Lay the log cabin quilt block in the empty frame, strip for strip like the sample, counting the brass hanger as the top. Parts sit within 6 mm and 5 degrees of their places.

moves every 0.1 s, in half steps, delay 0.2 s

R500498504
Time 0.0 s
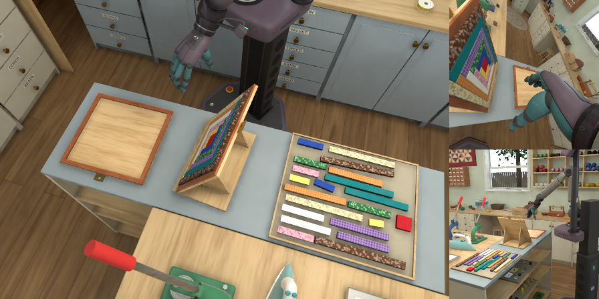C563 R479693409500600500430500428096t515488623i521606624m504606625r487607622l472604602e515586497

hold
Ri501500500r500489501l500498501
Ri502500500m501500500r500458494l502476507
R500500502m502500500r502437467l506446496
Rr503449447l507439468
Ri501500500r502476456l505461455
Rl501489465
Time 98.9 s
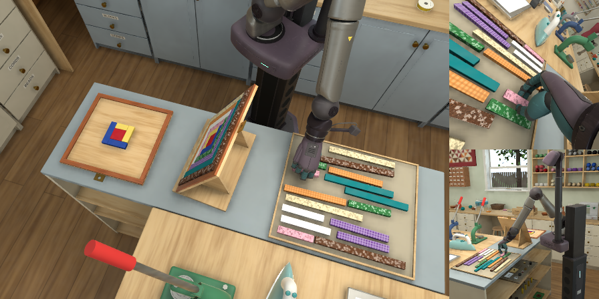C563 R567750358500600500470500405017t515526624i524558625m507558625r490540566l478539559e574624432

Rt501506499i500496499m500496499r500500497l501500498
Rl500500498
Ri500497499r500501497l500501498
hold
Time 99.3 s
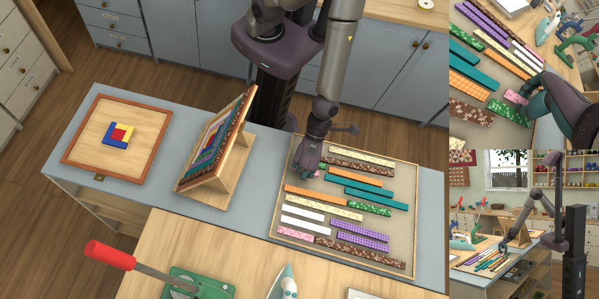C563 R567750358500600500470500405015t515527624i523558625m507558625r490540562l479539556e574624432

Rt500505499i499498499m500498499r500501499
Rt500502500i500499500m500499500r500500501l500500501
Rt500499500i500501500m500501500r500499501l500499501
Rt500497500i500503500m500503500r500499501
Rt500495500i500505500m500505500
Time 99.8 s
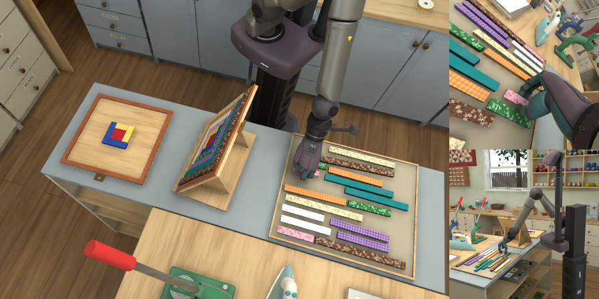C563 R567750358500600500470500405016t515526624i524558625m506558625r490541560l479540554e574624432

hold
hold
Rt501500500i500505500m500505500r500500501l500500501
Rt500502500r500500502
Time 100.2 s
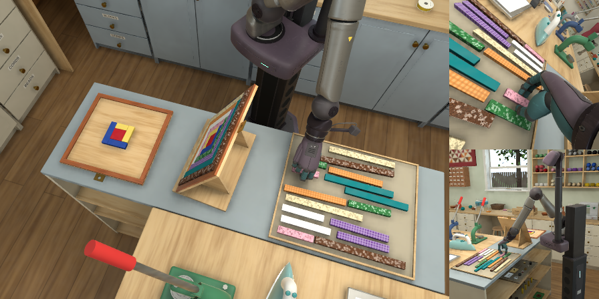C563 R567750358500600500470501405025t515522624i524563625m506563625r490540561l478539555e574624432

R498496502l501500502
R498492502t500503500r500500502
R498484502r500500502l500500502
R500474502t500502500r500500502l500500502
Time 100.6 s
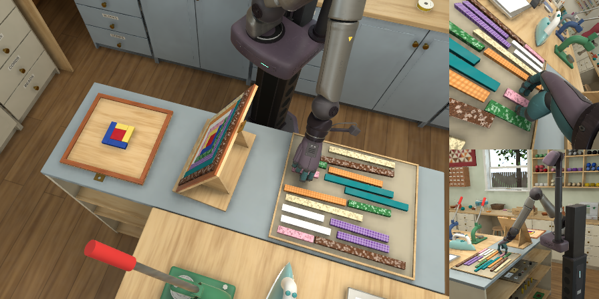C563 R567750358500600500470500405029t515523624i524567625m506567625r490540562l478539556e574624432

R500466504r500500502
R500462504l500500502
R500472504r500500501
hold
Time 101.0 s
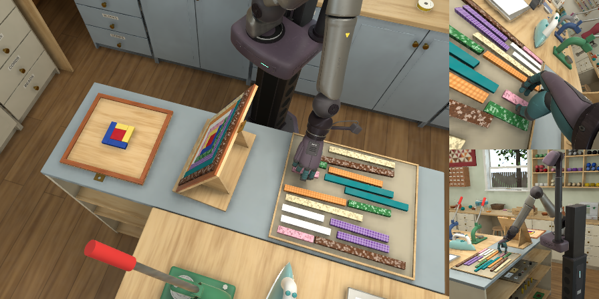C563 R567747358500600500470500405027t515525624i524567625m506568625r490540565l479539558e570621433

R500494502
hold
hold
hold
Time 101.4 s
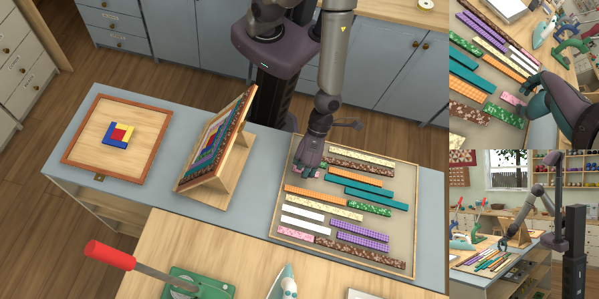C563 R567744358500600500470500405027t515526624i524567625m506568625r490540566l478539560e566618435

R500516504
R499530506498498500500
R501536506
R501532506
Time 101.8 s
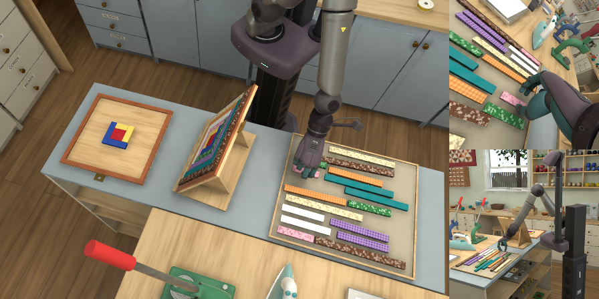C563 R567744358500600500470500405027t515526624i524567625m506568625r490540566l478539560e567619434

R500522504500500500500
R498516504
R498508502
hold
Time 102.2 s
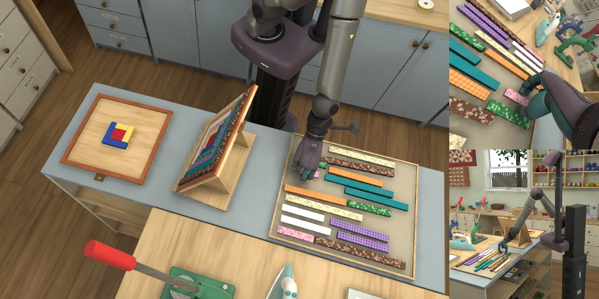C563 R567750359500600500470500404027t515526624i524567625m506568625r490540566l478539560e575623434

hold
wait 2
Rt500504500i500495500m500495500
hold
Rt500504500i500495500m500494500
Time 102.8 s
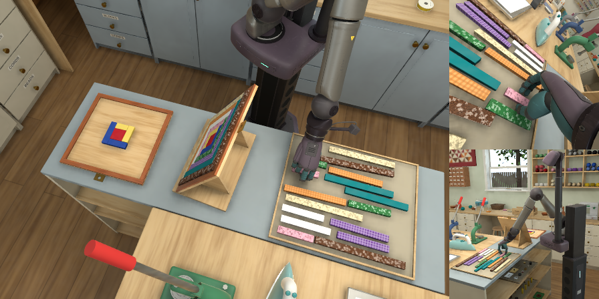C563 R567751359500600500470500404027t515526624i524567625m506568625r490540566l478539560e576624433

Rt500504500i500495500m500494500
Rt499500500i500499500m500499500
Rt500505498i499498499m500498498l501500499
Rt501510497i499497498m500497497r500500497l501500497
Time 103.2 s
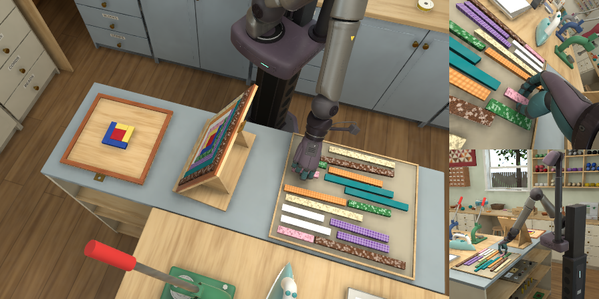C563 R567750359500600500470500404019t515529625i524562626m506562626r490540566l478539560e576624433

Rt501512497i499495499m500495498
Rr500500497l501500497
Ri499495499r500500497l501500497
Ri499494498m499494498r500500497
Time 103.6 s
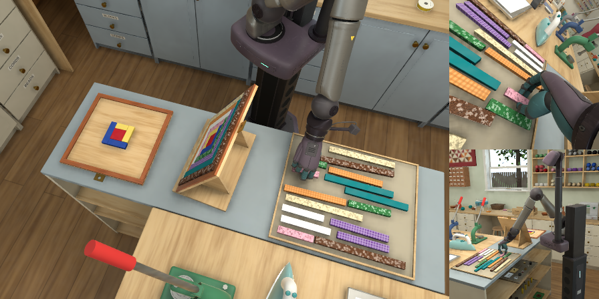C563 R567751359500600500470500404017t515530624i524562625m507562625r490540564l479539557e576624433

Rr500500497l500500498
Rr500500497l500500498
hold
Rr499501498l500501498
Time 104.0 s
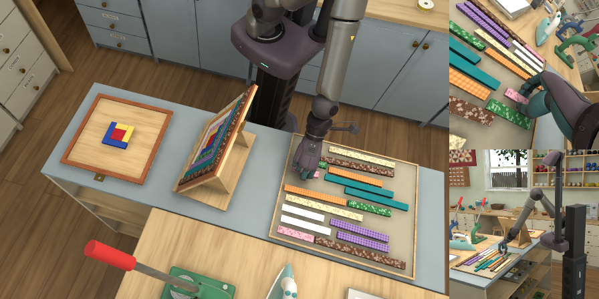C563 R567750359500600500470500404016t515530624i523562625m506562625r491540560l479539554e576624433

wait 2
Rr500501499l500501499
R498502504
hold
Rr500502499l500501499
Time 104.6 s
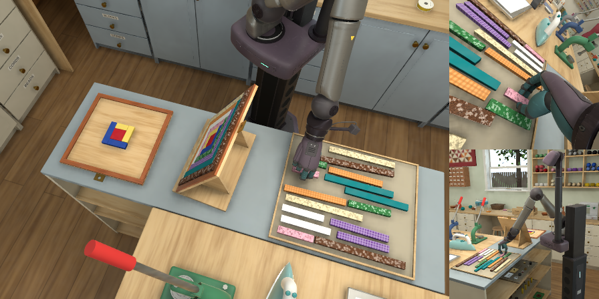C563 R567750359500600500470500404016t515530624i523562625m506562625r490541557l479540552e576624433

hold
hold
R500494502
R500484502
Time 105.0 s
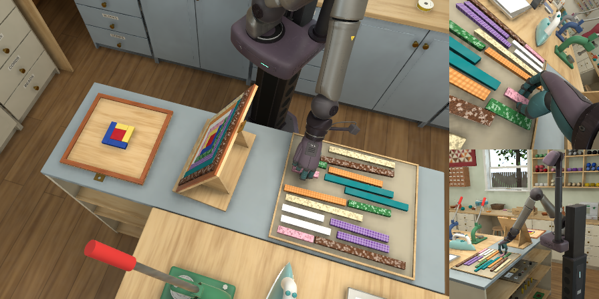C563 R567751359500600500470500404017t515530624i523562625m506562625r490543556l478542551e576624433

R500464502
R498448502
R498438504
R498440504
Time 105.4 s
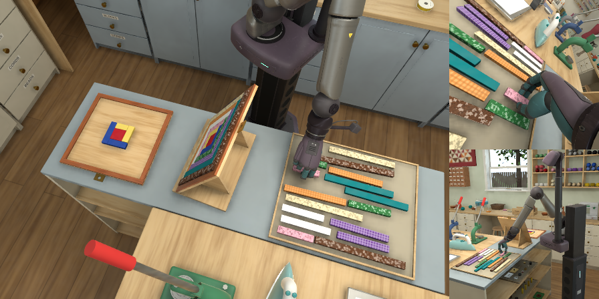C563 R567747359500600500470500405016t515530624i523561625m506561625r490543556l478542551e574623434

R500456504
hold
hold
hold
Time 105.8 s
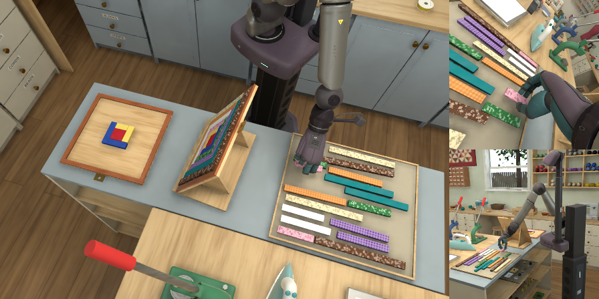C563 R567739359500600500470500404016t515530624i523561625m506561625r490543556l478542551e564616437

hold
R498498502
hold
R496488504
R489468507
R479438510
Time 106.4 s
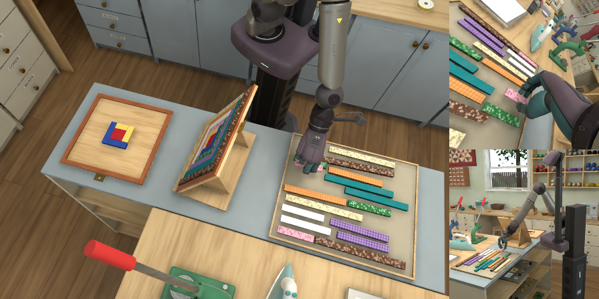C563 R567738359500600500470500404016t515530624i523561625m506561625r490543556l478542551e563615438

R466408515
R456380519500498498500
R447360525
R437350527502496496500
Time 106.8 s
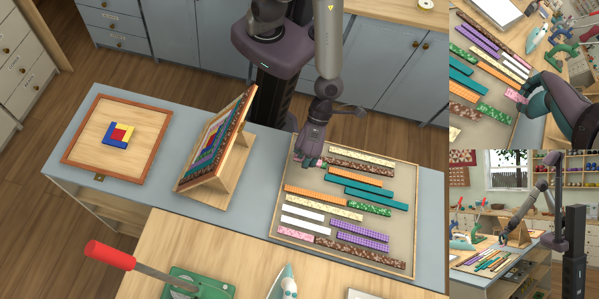C563 R563728360500600500470500405016t515530624i523561625m506561625r490543556l478542551e556610442

R431346529504496496500
R423348528505494494500
R416352529505494494500
R406360532505492494500
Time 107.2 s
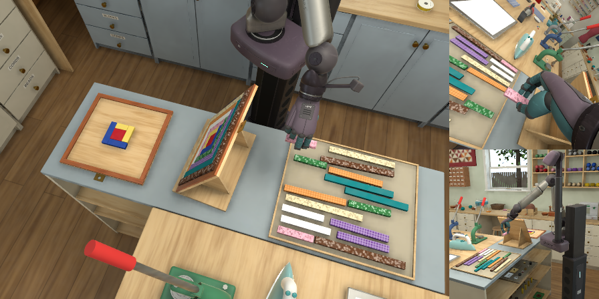C563 R553704364502600501472501404016t515530624i523561625m506561625r490543556l478542551e540602460

R396368535505492494500t500511497i500496499m500496498
R381384540504492496500
R367404542502494496500
R354430545500494496500
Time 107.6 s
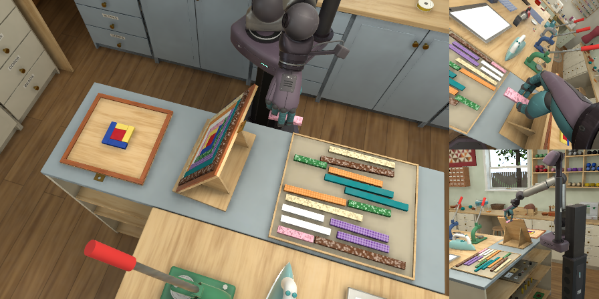C563 R537681369505600503475505403016t515530624i524561625m506561625r490543556l478542551e536600477

R344460546
R338492547498496498500
R338520547496496500500
R342546548494498501500
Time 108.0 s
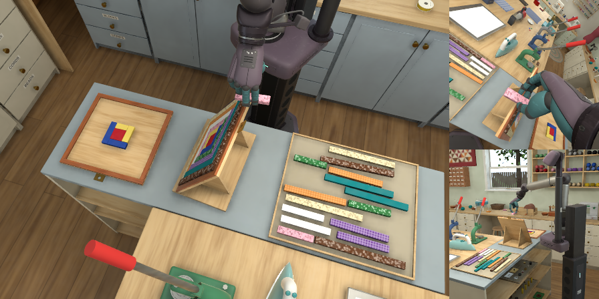C563 R514670376507600504478505403016t515530624i524562625m506562625r490543556l478542551e537600485

R346564546491500505500
R352578547489500507500
R358588547487502507500
R362596548485502506500
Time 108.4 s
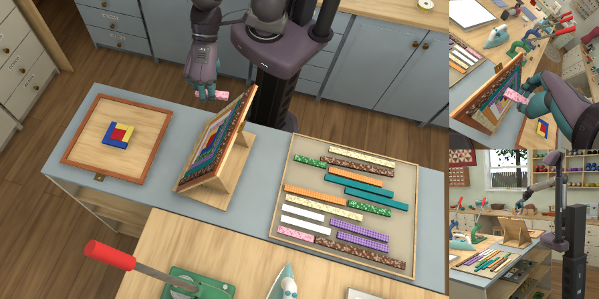C563 R488678383507600500479502402016t515530624i524562625m506562625r490543556l478542551e536600480

R366602546483504508500
R368606546483504510500e427520414
R372608547483506510500
R376612547483506510500
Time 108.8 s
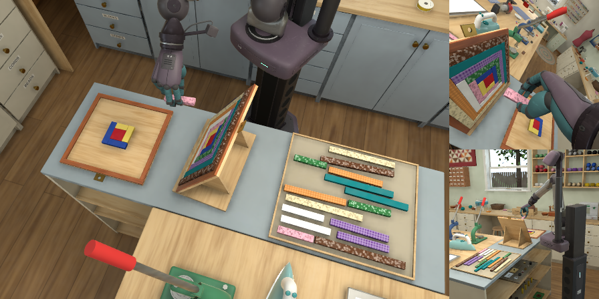C563 R465693390504600492478493403016t515530624i524561625m506562625r490543556l478542551e529601468

R378612547481506510500
R378614547481504510500
R380616548483504510500
R382614546485504510500
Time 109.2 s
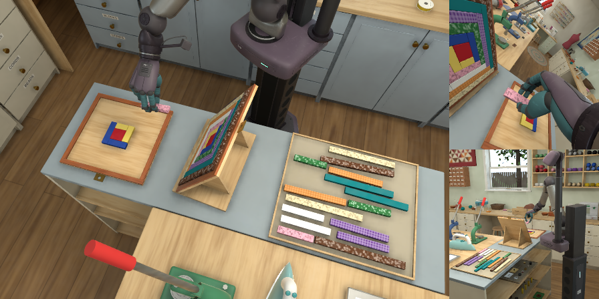C563 R445712396499598483475483405016t515530624i524561625m506562625r490543556l478542551e513606455

R389612544487504509500
R399604542489504507500e381594481
R412592537491502505500
R430574531
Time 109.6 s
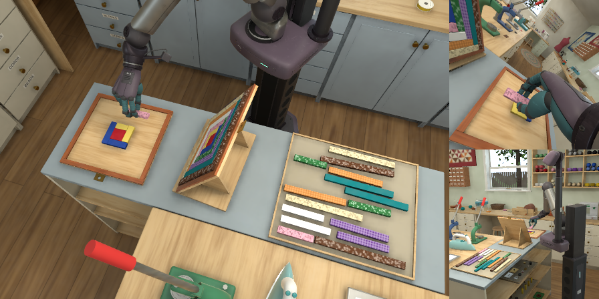C563 R425731403494597475474474407016t515530624i524561625m506562625r490543556l478542551e490619449

R447554523
R466534515498500502500t502511497i499495498
R483518508
hold
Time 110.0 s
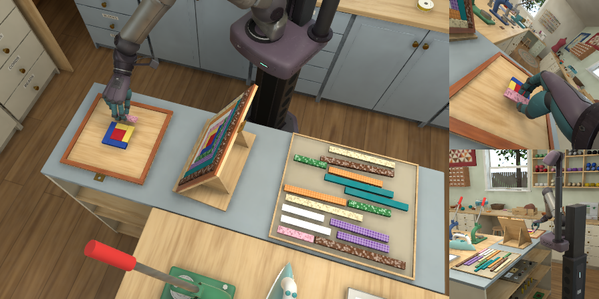C563 R413743408492596472474471408016t515530624i524561625m506562625r490543556l478542551e476632448

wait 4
R502498500
R504498500
hold
hold
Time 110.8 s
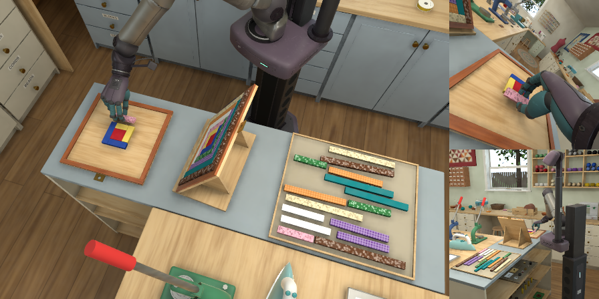C563 R412745408492596472475471408016t515530624i524561625m506561625r490543556l478542551e474634448

R502498500
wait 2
R502510502
R502522502
R502526502
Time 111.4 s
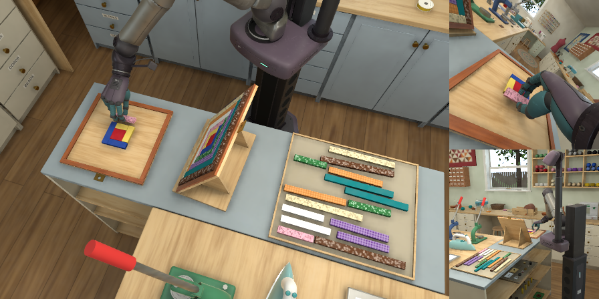C563 R412744408492596472475471408016t515530624i524561625m506561625r490543556l478542551e474634448

R502522502
R500512500
R500506498
R500502496
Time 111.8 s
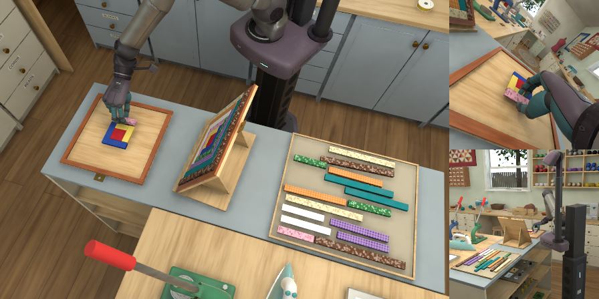C563 R412748408492596472475471408016t515530624i524561625m506561625r490543556l478542551e472636448

R501500494t501508498i499497499m500497499
Rt500503500i500499500m500499500
Rt500499500i500501500m500501500
Rt500497500i500503500m500503500
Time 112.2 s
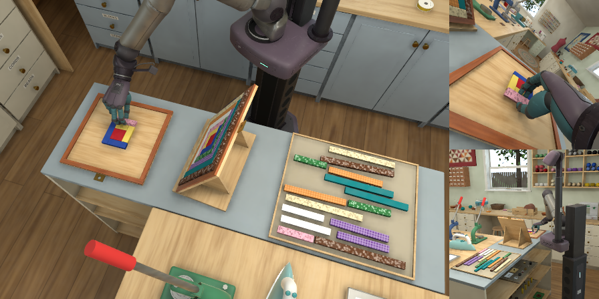C563 R412749407492596472475471408017t515530624i524562625m506562625r490543556l478542551e472637447

Ri500503500m500503500
hold
Ri500502500m500503500r500499502l500499502
Ri500502500r500499504l500499503
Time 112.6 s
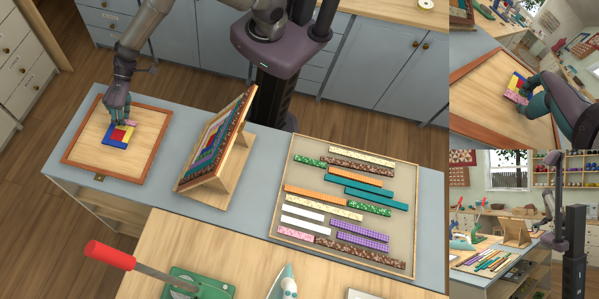C563 R412749407492596472475471408022t515527624i524564625m506564625r490543556l478542551e472637447

Rr500497505l501498506
Rr500499506l501499503
Ri500501500l500500502
Rr500500504l500500502
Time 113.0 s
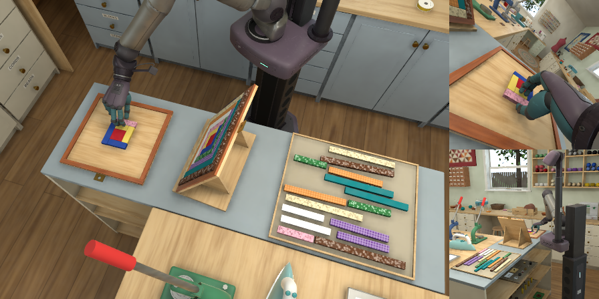C563 R412749407492596472475471408025t515527624i524566625m506567625r490540560l478540555e472637447

hold
Rr500500502
Rl500500502
R502492502
R502482502
R508468497t500502500m500499500l501499501
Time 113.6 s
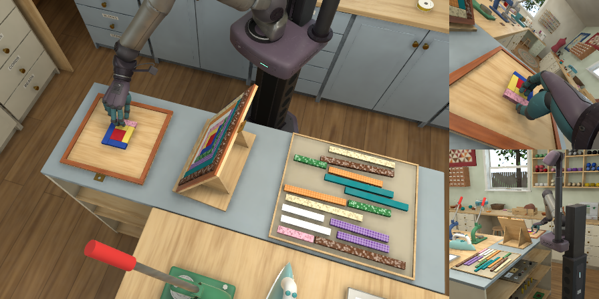C563 R412749407492596472475471408025t515526624i524567625m506567625r490540566l478540558e472637447

R524460486t500507499i500498500m500497499r500500499l501499499
R545448473t500502500i499500500m500499500r499500500l501499500
R567434459500500498500t500505499i500498500m500497500r500500499l500500499
R586416445502500496500t500499500i500500501m500500501r500500501l500500501e590424489
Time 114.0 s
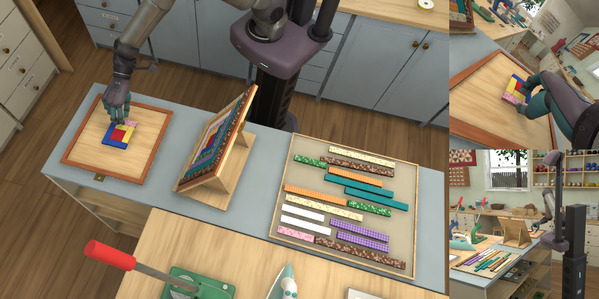C563 R413745407492596472474471408023t515529624i524567625m506566625r490540566l479539559e474634448

R599402436t500504499i500498500m500498499r500500499l500500499
R608392431505498494500t500497501i500499500m500501500r500500501l500500501
R612390429505498494500
R614388428505498492500
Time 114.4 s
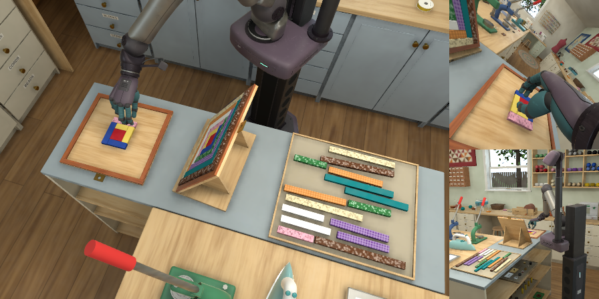C563 R425733398493596472474472408018t515531624i524566626m506564625r490540566l479539559e487623447

R614388428505498492500
R612388427505498492500
R612388427505496492500
R613388425505496492500
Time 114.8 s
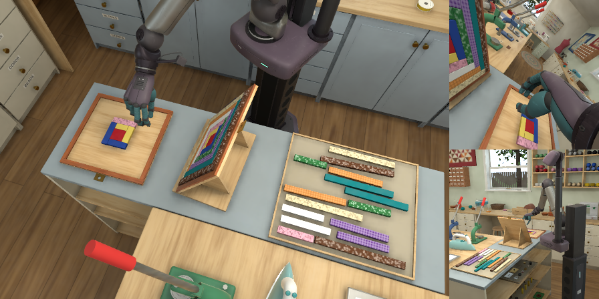C563 R444715386497597475474475407021t515529625i524565625m506565625r490540566l478539560e506610451

R613388425505498492500
R613390425507498493500
R615392424507500493500
R617398422507500495500
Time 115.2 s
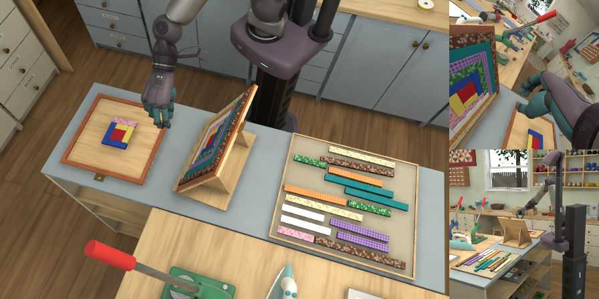C563 R462697374501598478475479406021t515529625i524565625m506565625r490540566l479539560e522603459

R621406418507500495500
R624420415506500497500
R630440409508500497500e535504478
R633476406508502499500
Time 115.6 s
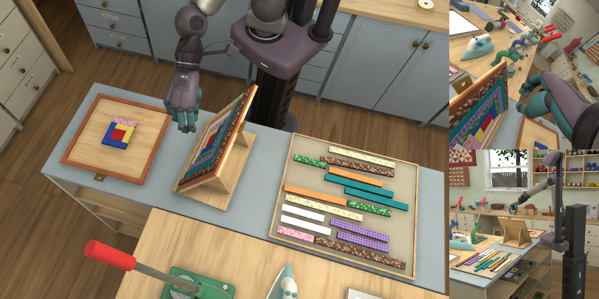C563 R482680361504598482475484405021t515529625i524565625m506565625r490540566l479539560e531601464

R631516405508502501500
R624558409508502501500
R614588416508502501500
R605610423508502503500
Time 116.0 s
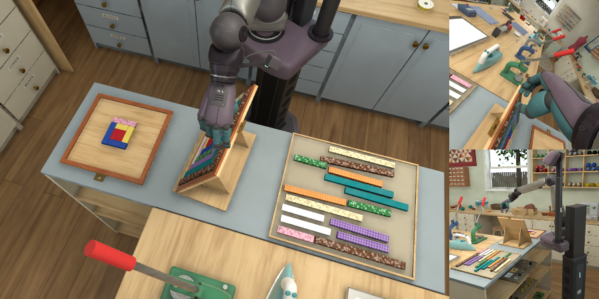C563 R503675345505599487474489404021t515529625i524565625m506565625r490540566l479539560e536602458

R598622430508504503500
R591630435508504505500
R589634437506502505500
R587636439506502505500
